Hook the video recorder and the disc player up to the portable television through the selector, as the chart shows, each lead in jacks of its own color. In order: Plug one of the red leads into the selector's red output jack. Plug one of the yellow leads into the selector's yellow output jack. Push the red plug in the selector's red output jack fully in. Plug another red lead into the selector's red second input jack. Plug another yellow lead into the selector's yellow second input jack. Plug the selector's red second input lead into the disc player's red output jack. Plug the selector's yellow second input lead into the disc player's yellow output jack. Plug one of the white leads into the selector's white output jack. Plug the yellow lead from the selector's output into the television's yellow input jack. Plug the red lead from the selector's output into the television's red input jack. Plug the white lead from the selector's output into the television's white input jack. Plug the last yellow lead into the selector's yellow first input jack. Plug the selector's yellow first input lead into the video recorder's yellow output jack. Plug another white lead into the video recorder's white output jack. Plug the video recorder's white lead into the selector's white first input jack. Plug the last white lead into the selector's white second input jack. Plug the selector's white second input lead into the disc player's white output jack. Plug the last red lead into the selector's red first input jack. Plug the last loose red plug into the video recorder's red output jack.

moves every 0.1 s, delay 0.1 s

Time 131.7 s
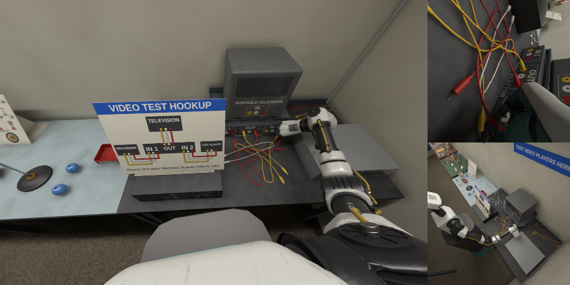C553 R593653380507584553401511496001t515536623i516559625m507544568r490541560l479540555e592604282 E491552

R499498501
R499498501
R499497502
R499498503
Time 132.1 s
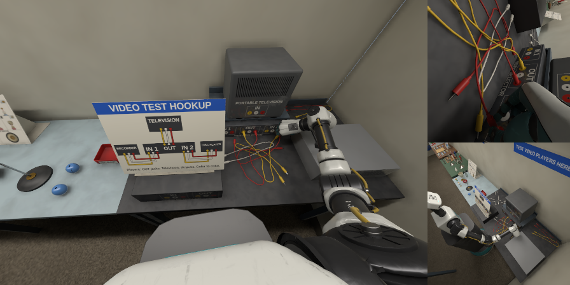C553 R593653381507584553401511496001t515536623i516559625m507544568r490541560l479540555e591604284 E491552

R499498503
R499499502t501501500
R499498499t500499501i499501501m499500506r500499506l500499505
Rt500500501i499499501
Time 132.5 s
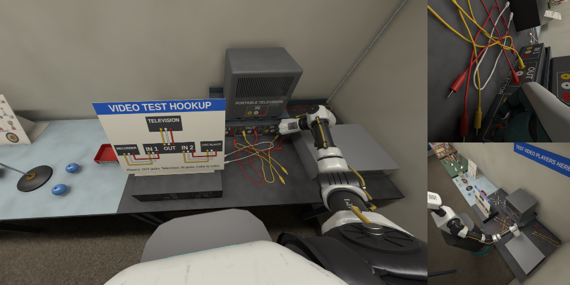C553 R593653383507584553401511496000t515537623i517556624m507544568r490541560l479540555e589603286 E491552

Rt500501501i500498501
Rt500503500i500496500
Rt500504501i501495500
Rt500502500i500497500
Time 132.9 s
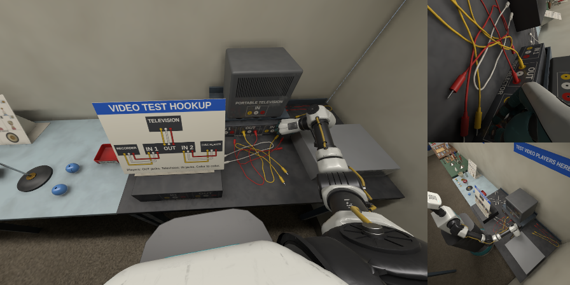C553 R593653382507584553401511496000t515538624i516554626m506544574r490540566l479539560e590603285 E491552

R500497495501501500500t500490500i499512500
R500497489501503500500
R501498487502507500500
R500499490503511501500
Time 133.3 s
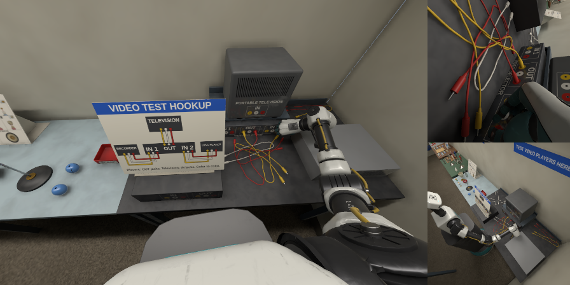C553 R593653381508584554401511498005t515532624i516560626m506544574r490540566l479539560e592604282 E491552

R501500494504514501500
R501501496505516501500
R501502497505517501500
R501502498505517501500
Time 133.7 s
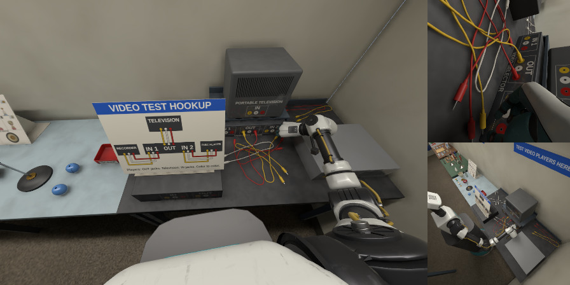C553 R594653378517582555402509516010t515529624i516564626m506544574r490540566l479539560e596606272 E491552

R501502498505517501500
R501501497505517500500
R501501497505518500500
R500501497505518500500
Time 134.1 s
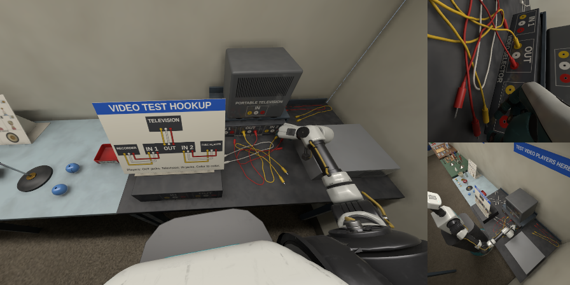C553 R596655378529578555408506539010t515529624i516564626m506544574r490540566l479539560e597609265 E491552

R500502498505516501500
R500501499505514501500
R500500499504511500500
R499500499503508500500
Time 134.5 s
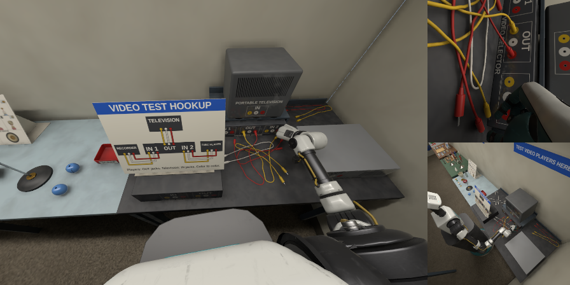C553 R597656377540575552419502559010t515529624i516564626m506544574r490540566l479539560e593614260 E491552

R500500498502505500500
R500499499
hold
hold
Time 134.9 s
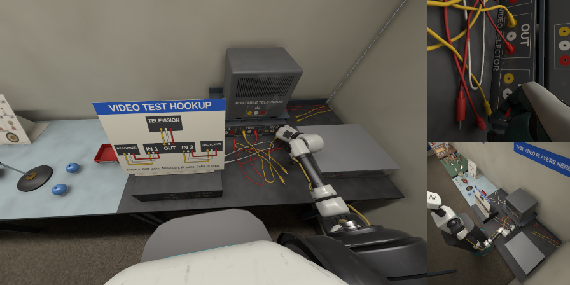C553 R597656377544574551424500565010t515529624i516564626m506544574r490540566l479539560e591616258 E491552

hold
hold
hold
R499499500
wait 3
R501505500499499499500
R502511500
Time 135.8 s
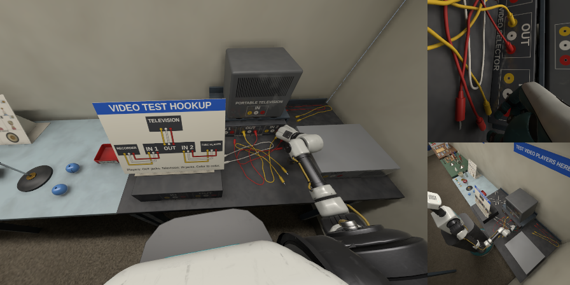C553 R597656377544574551424500565010t515529624i516564626m506544574r490540566l479539560e591617258 E491552

R502515499
R501515498
R500509498
R499503499
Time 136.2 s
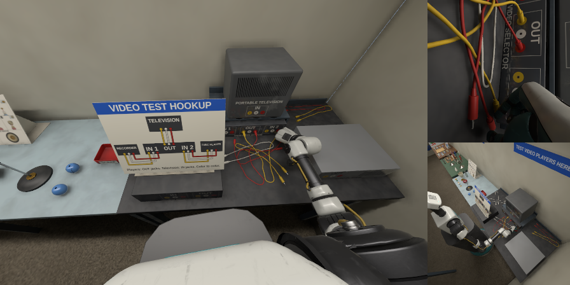C553 R598662377544574551424501564010t515529624i516565626m506544574r490540566l479539560e589618259 E491552

hold
hold
Rt500505500i500494500
hold
Rt500505500i501493500
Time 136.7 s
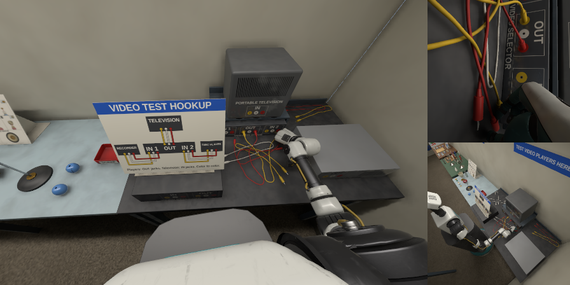C553 R598663377544574551424501564009t515530624i515564626m506544574r490540566l479539560e588618259 E491552

Rt500504500i501492499
Rt500504500i501492499
Rt500501499i501495498
Rt501506498i502490497m500500499r500500499l500500499
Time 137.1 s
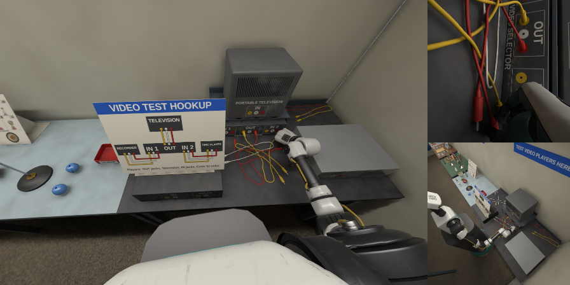C553 R598663377544574551423501564002t515535625i515559627m506544574r490540566l479539560e588618259 E491552

Rt501512496i502486495m500500497r500500497l501500497
Rt501514496i502486495
Ri502486495m500500497r500500497l501501497
Rm500500497r500500497l501500497
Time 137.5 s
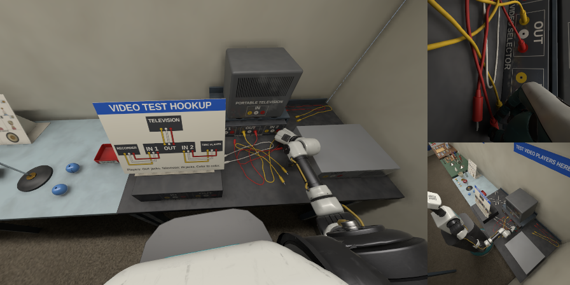C553 R598663377544574551423501564000t515535624i516557626m506544572r490540564l479539557e588618259 E491552

Rm500500497l500500498
R500498499500499499500m500500497r500500497l500500498
R500492499
R499485499499497499500m500500497r500501497l500501498
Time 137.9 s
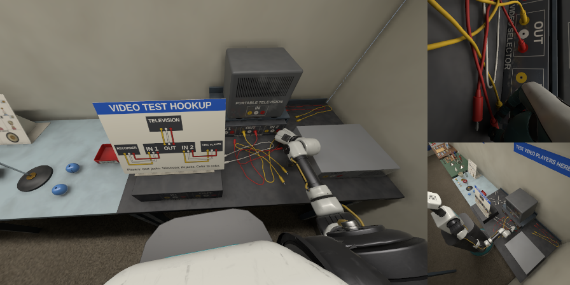C553 R598663377544574552423501564000t515535624i516557626m506544568r490540560l479539554e589618259 E491552

R498482499499492498500t501509497i502490497l500501498
R497485498498487497500t500505498i501493498m500500497
R497489498497484497500m500500499r500502500l500501500
R497491498497483497500t501507498i501492497
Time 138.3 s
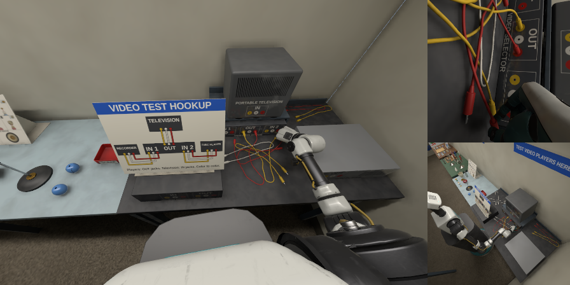C553 R598658377541573554417504556001t515535624i516558626m506545565r490541558l479540552e593614259 E491552

R497493498497483497500t501509498i502491497
R496494498497482497500t501508498i501493498r500501499
R495494499497482497500t500509497i501492497
R496494498497482496500t500507498i501492498
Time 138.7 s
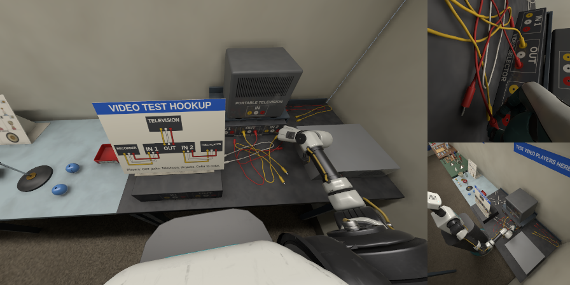C553 R596656376530574560407510535002t516535624i516558626m506545565r490542558l478541552e598609262 E491552

R496494498497482496500t500506498i501493498
R497494498497482497500r500499501
R497494499498484498500i501492497m500500501
R497495500498487498500i501492498
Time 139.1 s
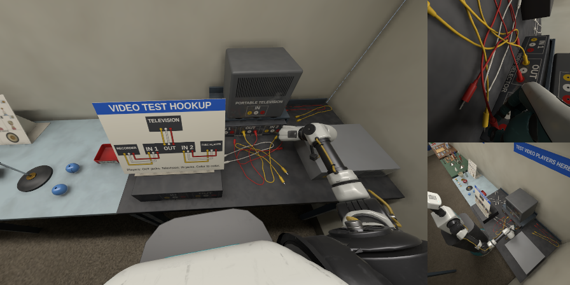C553 R594654376519575563402516510002t516535624i516558626m506545565r490543557l478541552e599606267 E491552

R497496504499491498500i501493498
R497497507499495498500l500500501
R498498506499498499500
hold
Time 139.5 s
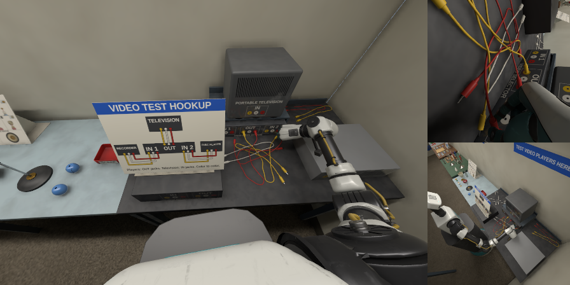C553 R593653377512576564402518496002t516535624i516558626m506545566r490542558l478541553e597605272 E491552

hold
hold
hold
hold
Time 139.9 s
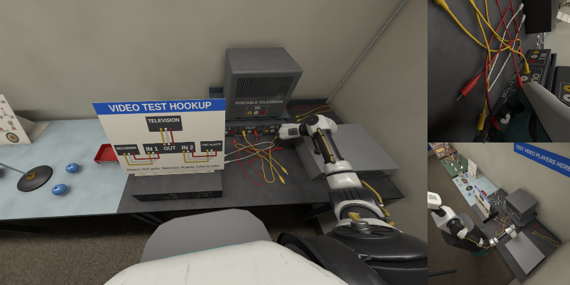C553 R593653378512576564402518496002t516535624i516558626m506545566r490542558l478541553e596606273 E491552

hold
hold
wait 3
R499497500
R499497502
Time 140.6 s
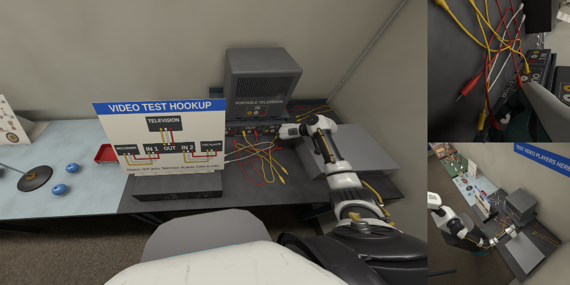C553 R593653378512576564402518496002t516535624i516558626m506545566r490542558l478541553e596606273 E491552

R499497503
R500497503
R500497502
R499498502
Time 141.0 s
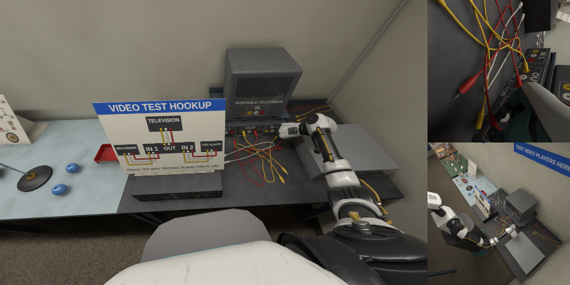C553 R593653379512576564402518496002t516535624i516558626m506545566r490542558l478541553e595606275 E491552

R499499502
R499499502
R499498502
R499498499t500507498i502491497
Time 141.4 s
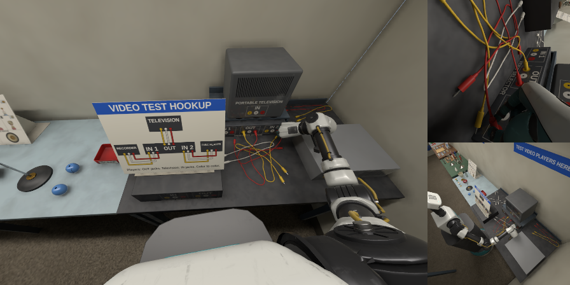C553 R593653380512576564402518496001t516535624i516558626m506545566r490542558l478541553e594606276 E491552

Ri501490497m500500499l501500499
Rt499507498i501490497r500501499
hold
Rm500500499
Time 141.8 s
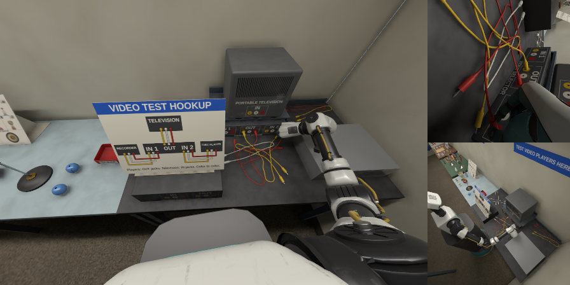C553 R593653380512576564402518496001t516535624i516558626m506545565r490542558l479541552e594606276 E491552

hold
Rt499506499i501493498
Rm500500501
Rr499499501l500500501
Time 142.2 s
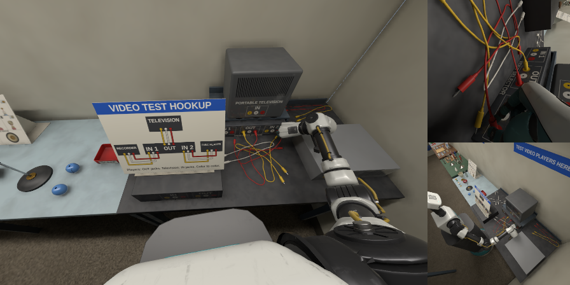C553 R593653380512576564402518496002t516535624i516557626m506545564r490543557l479541552e594606276 E491552

Rt499506498
hold
hold
hold
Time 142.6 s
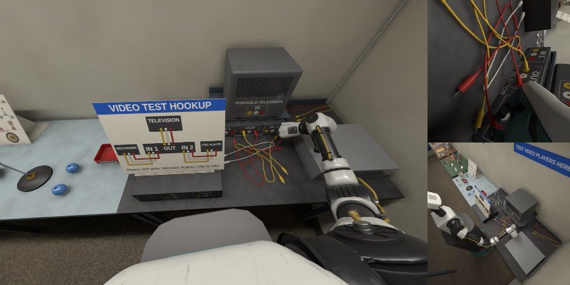C553 R593653380512576564402518496002t516535624i516558626m506545565r490542558l478541553e594606276 E491552

hold
hold
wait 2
R499498499
R499498498
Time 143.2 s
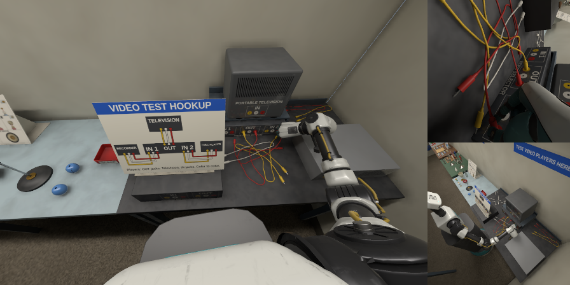C553 R593653380512576564402518496002t516535624i516558626m506545565r489542558l478541553e594606276 E491552

hold
R498499498
R497499499
R497499500
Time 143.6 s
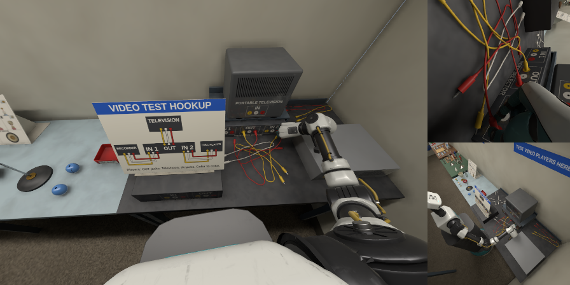C553 R593653380512576564402518496002t516535624i516558626m506545565r489542558l478541553e595606275 E491552

R498498501
R499498502
R499498502
R499498503t499507498i502491497
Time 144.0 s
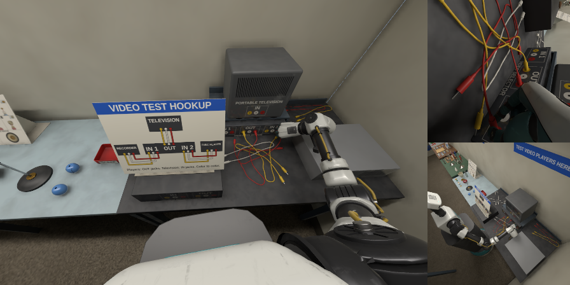C553 R593653380512576563402518496001t516535624i516558626m506545565r489542558l478541553e594606276 E491552

R499498499t498509497i502489496m500500499r500501499l500500499
Rr500501498
Rm500500498l500501498
Rt500509497
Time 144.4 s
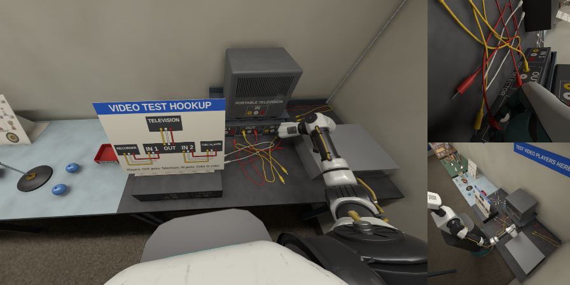C553 R593653380512576564402518496001t515535624i516557626m506545564r490543557l478541552e594606276 E491552

hold
hold
Rt500506499i501493498
Rm500500501r500500501l501499501
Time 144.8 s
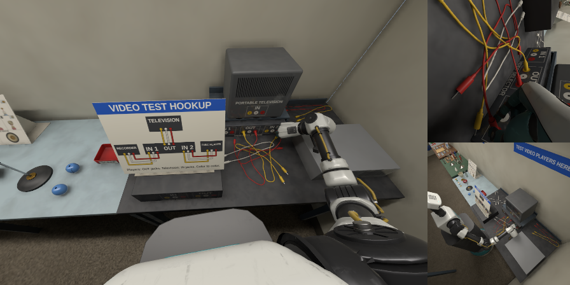C553 R593653380512576564402518496001t515535624i516557626m506545563r490543557l478542551e594606276 E491552

Rm500500502
R500499498t499507498i501491497
Rt499506498i501492497l500500501
R499501498i501492498r500500501
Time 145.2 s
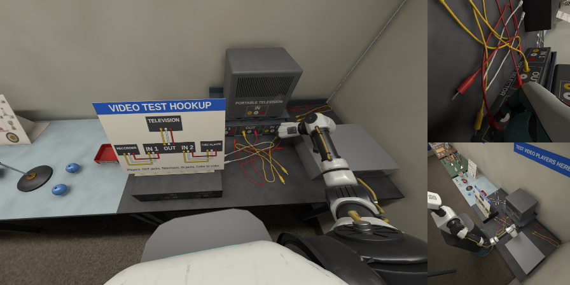C553 R593653380512576564402518496001t515535624i516557626m506545565r490542557l479541552e594606276 E491552

R497501499t500506498i501493498
R497501500m500499501
R498499501
R499498502
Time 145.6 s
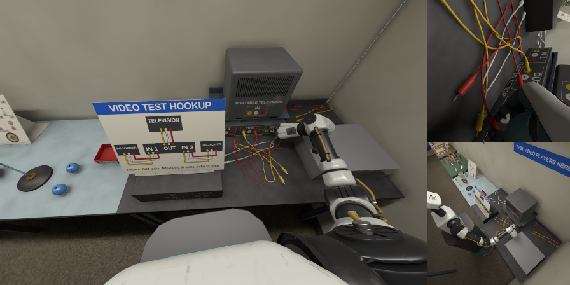C553 R592654380512576564402518496001t515535624i516557626m506544566r490542558l478541553e594607276 E491552

R500498502
R500498503
R500498503
R499497503t501507498i502491497
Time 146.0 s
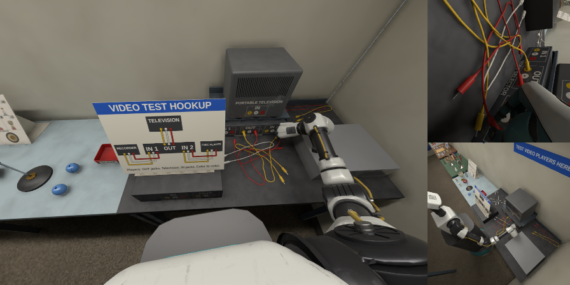C553 R592654381512576563402518496000t515535624i516557626m506544566r490542558l478541553e593607277 E491552

R499498499t501508498i502490497m500501499r500500499
Rt500508498m500501498l500500499
Rm500501498r500500498
Rm500500498
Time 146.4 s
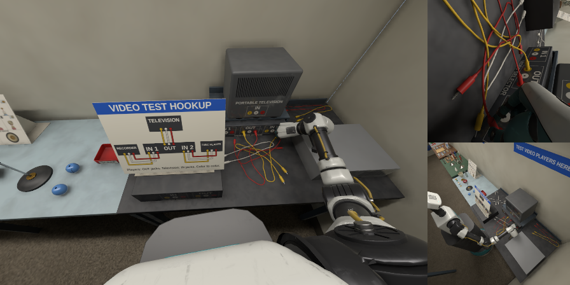C553 R592654381512576564402518496001t515535624i516557626m506545565r490542558l478541552e593607277 E491552

hold
hold
R500497500t500506498i500493498
Rm500500501r500500501
R500497501t501506498m500500502l501500501
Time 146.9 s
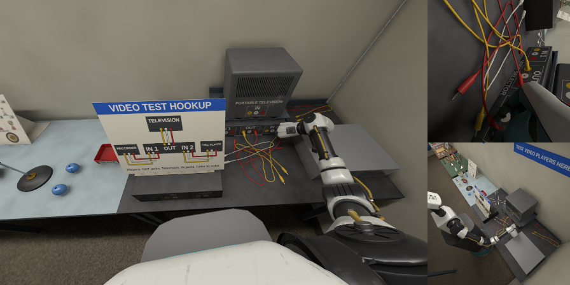C553 R592654381512576563402518496001t515535624i516558626m506545563r490542557l478541552e593607277 E491552

R500497502t501507498i502491497
R500497503t501508498i502490497l501500500
Rt500509497i502489496m500500499r500501499
R500498502t500511497i502488496m500500498l500500499
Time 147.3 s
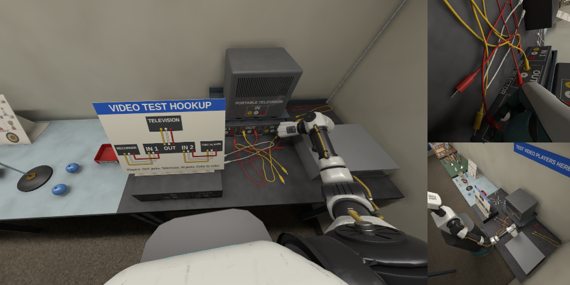C553 R593654382512576563402518496000t516536624i516557626m506545565r490542558l479541552e592606278 E491552

Rt500512496i502486495
Rr500500499l500501499
hold
hold
Rt500506498i500493497
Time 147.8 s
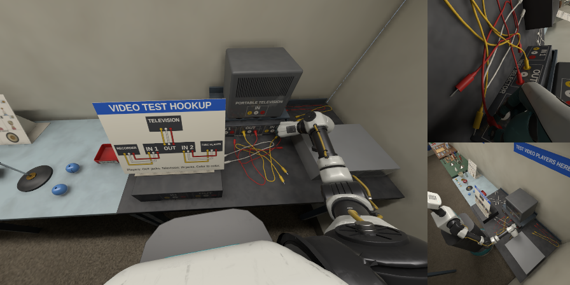C553 R593654382512576563402518496000t516536624i517557626m506545563r490543556l478542551e592606279 E491552

Rt501500500i501500500l500499500
Rt500498500i500502500
Rt500496500i500503500
Rt499493500i499507499m500500502r500499502l500500501
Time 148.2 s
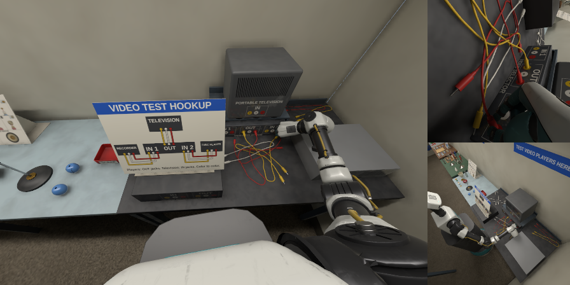C553 R593654383512576564402518496003t516535624i517560626m506545563r490543556l478541551e592606279 E491552

Rt499496500i498506499m500499505r500497503l500499503
Rt499498500i499503499m500499503r500498506l501497504
Ri499500500m500499506r500499504l501499505
R499499498501499499500i500499500m500500505r500500503
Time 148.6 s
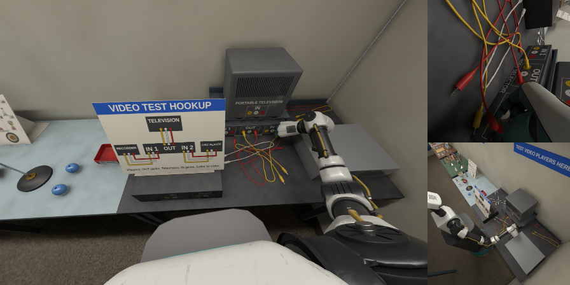C553 R593654383512576564402518496010t515530624i515565625m506544567r490540561l478539555e592606279 E491552

R499500498502499498500m500500505r500500502l500500503
R499500497503499497500i500499500r500500502l500500502
R499500497503499496500m500500502r500500502
R500500497503499496500r500500502l501500501
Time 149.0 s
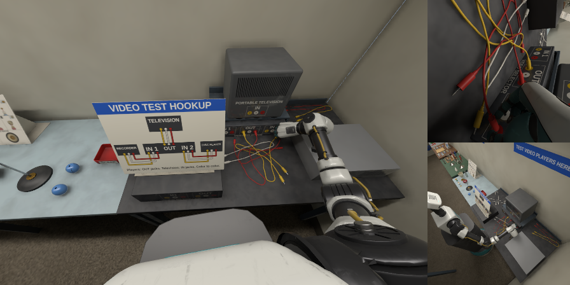C553 R593654382513574566402521495010t515530624i515565625m507543573r490540564l478539558e592607277 E491552

R499500498503499496500r500500502
R499500498503500497500
hold
hold
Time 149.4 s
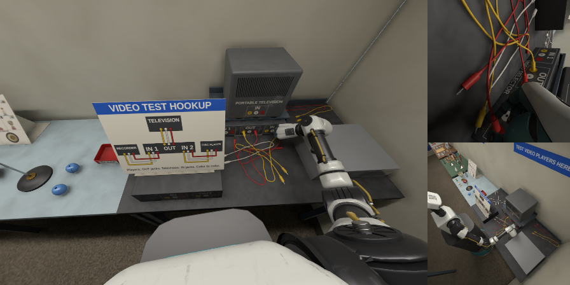C553 R593655382516571569404526495010t515530624i515565625m507543574r490540566l479539559e593608275 E491552

hold
Rt500504500i500495500
hold
Rt500504500i501494500
Rt500503500i501494500
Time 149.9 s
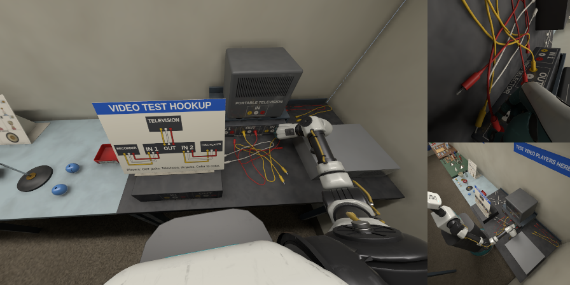C553 R593655382516571569404526496004t515533624i515561626m507543574r490540566l479539559e593608275 E491552

Rt500503500i500499499
Rt500503500i500500499
Rt500502499i501493498
Rt501506498i502487497m500500498r500500498l500500498
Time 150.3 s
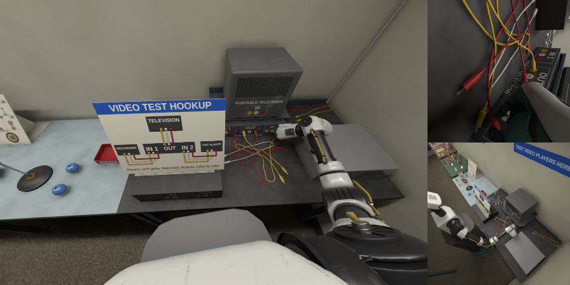C553 R593655382516571569404526496002t515535624i516560626m507543574r490540566l479539559e593608275 E491552

Rt501510496i503483495m500500497r500500497
Rt501512496i502486495m500500497r500500497l500500497
Rm500500497r500500497
Rm500500497r500500497l501501498
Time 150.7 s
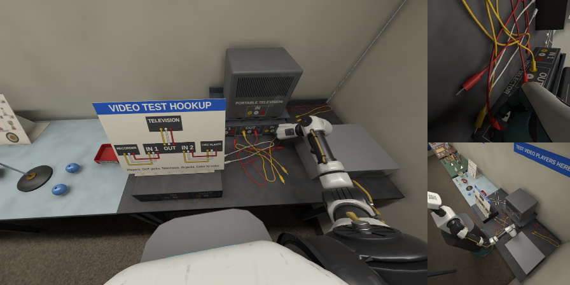C553 R593655382516571569404526496000t515535624i516557626m507544571r490540563l479539557e593608275 E491552

Rm500500497r500500497l501501498
Rt502514495i503485494m500500497r500500497l500501498
R500498501t502517494i503483493m500500497l500500498
R500498502m500500497r500501497l500500498
R500498503m500500497l500501498
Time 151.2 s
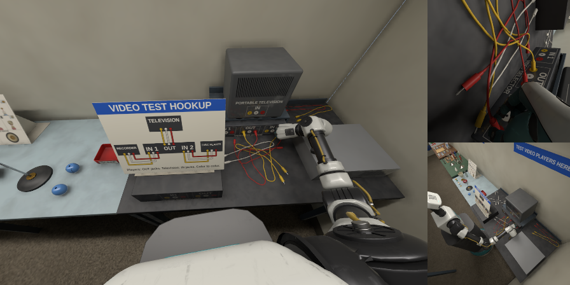C553 R593655382516571569404526496000t515535624i516557625m507544566r490540559l479540554e593608275 E491552

R501497504m500501498
R501497505
R500498506i503482493m500501499r499501499l500501499
R500498507
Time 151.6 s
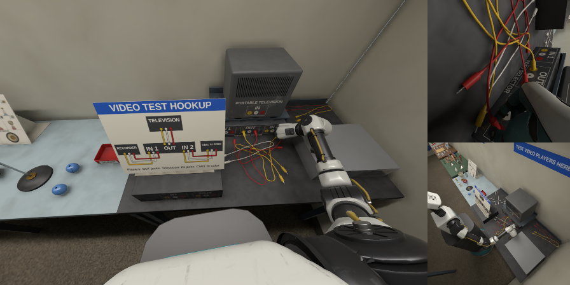C553 R593655383516571568404526495000t515536624i516557625m507545564r490541557l479541552e592608277 E491552

R500498508
R500498509r500502499
R500498510
R500498511
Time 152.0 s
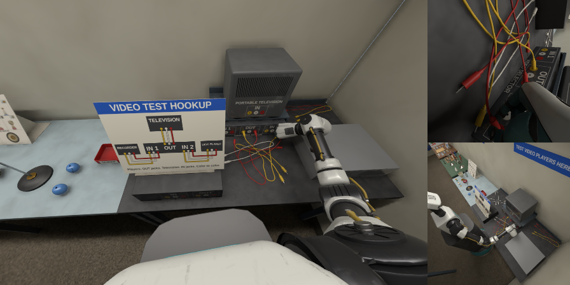C553 R593655384516571568404526495000t516536624i516557625m507545563r490542556l478542551e591608278 E491552

R500498511
R500497510
hold
R500497509
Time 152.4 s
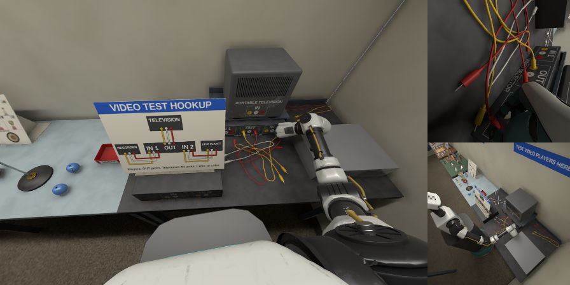C553 R593655385516572568404526495000t518536623i516558626m507545563r490543555l478542551e590608280 E491552

hold
hold
R500498508
hold
